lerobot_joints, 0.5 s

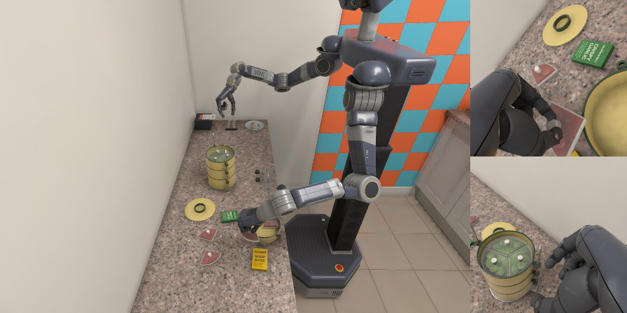R joints 42 61 -59 81 78 -73 8, 564 -119 320, -20 42 -88, 90 44 0, 22, tips 15 21 124, 15 72 125, 7 43 74, -10 40 66, -21 39 60. L joints 85 33 -66 78 57 -66 -48, 461 409 96, 1 -1 -100, -93 37 -1, 2, tips 15 -34 124, 16 -57 125, 7 -45 63, -10 -42 56, -22 -41 51. Torso joints 710. Base. Camera 474 1012 872, 4 -81 -58, -100 -3 -3
{"right_j1.pos": 41.8, "right_j2.pos": 61.2, "right_j3.pos": -59.4, "right_j4.pos": 80.8, "right_j5.pos": 78.4, "right_j6.pos": -72.6, "right_j7.pos": 8.4, "right_grip.pos": 23, "right_thumb_x.pos": 14.6, "right_thumb_y.pos": 21.1, "right_thumb_z.pos": 124.2, "right_index_x.pos": 15.3, "right_index_y.pos": 72.5, "right_index_z.pos": 125.2, "right_middle_x.pos": 6.5, "right_middle_y.pos": 43.3, "right_middle_z.pos": 74.0, "right_ring_x.pos": -10.1, "right_ring_y.pos": 40.3, "right_ring_z.pos": 66.2, "right_little_x.pos": -21.3, "right_little_y.pos": 39.1, "right_little_z.pos": 59.6, "left_j1.pos": 85.0, "left_j2.pos": 32.6, "left_j3.pos": -66.0, "left_j4.pos": 78.2, "left_j5.pos": 56.7, "left_j6.pos": -65.7, "left_j7.pos": -48.2, "left_grip.pos": 2, "left_thumb_x.pos": 15.2, "left_thumb_y.pos": -34.2, "left_thumb_z.pos": 124.1, "left_index_x.pos": 15.9, "left_index_y.pos": -57.1, "left_index_z.pos": 125.2, "left_middle_x.pos": 6.6, "left_middle_y.pos": -44.7, "left_middle_z.pos": 62.7, "left_ring_x.pos": -10.3, "left_ring_y.pos": -42.2, "left_ring_z.pos": 56.4, "left_little_x.pos": -21.7, "left_little_y.pos": -41.5, "left_little_z.pos": 50.7, "t1.pos": 710.2, "forward.pos": 0.0, "left.pos": 0.0, "turn_left.pos": 0.0}

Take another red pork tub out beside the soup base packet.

{"right_j1.pos": 41.8, "right_j2.pos": 61.2, "right_j3.pos": -59.4, "right_j4.pos": 80.8, "right_j5.pos": 78.4, "right_j6.pos": -72.6, "right_j7.pos": 8.4, "right_grip.pos": 23, "right_thumb_x.pos": 14.8, "right_thumb_y.pos": 21.0, "right_thumb_z.pos": 124.2, "right_index_x.pos": 15.2, "right_index_y.pos": 72.3, "right_index_z.pos": 125.2, "right_middle_x.pos": 6.4, "right_middle_y.pos": 43.4, "right_middle_z.pos": 73.5, "right_ring_x.pos": -10.1, "right_ring_y.pos": 40.4, "right_ring_z.pos": 65.7, "right_little_x.pos": -20.9, "right_little_y.pos": 39.2, "right_little_z.pos": 58.9, "left_j1.pos": 77.0, "left_j2.pos": 37.6, "left_j3.pos": -61.0, "left_j4.pos": 69.6, "left_j5.pos": 50.1, "left_j6.pos": -56.2, "left_j7.pos": -29.4, "left_grip.pos": 0, "left_thumb_x.pos": 16.3, "left_thumb_y.pos": -48.2, "left_thumb_z.pos": 119.7, "left_index_x.pos": 17.9, "left_index_y.pos": -43.9, "left_index_z.pos": 120.3, "left_middle_x.pos": 6.6, "left_middle_y.pos": -44.1, "left_middle_z.pos": 63.3, "left_ring_x.pos": -10.5, "left_ring_y.pos": -42.4, "left_ring_z.pos": 56.3, "left_little_x.pos": -21.3, "left_little_y.pos": -41.5, "left_little_z.pos": 50.6, "t1.pos": 710.5, "forward.pos": 0.1, "left.pos": 0.1, "turn_left.pos": 0.0}
